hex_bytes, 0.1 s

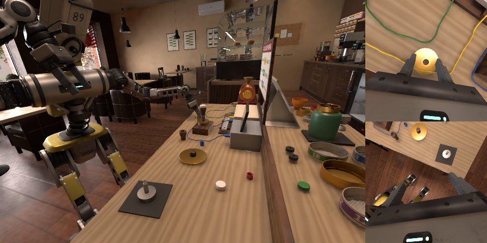R -317 62 506, 41 90 11, 26 0 -97, 110. L 99 385 1117, 44 90 -3, -7 0 -100, 50. Base. Camera 406, -2 36 93, 100 6 0

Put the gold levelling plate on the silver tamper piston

8008008008008008000007F38007FF800800800E88800800800
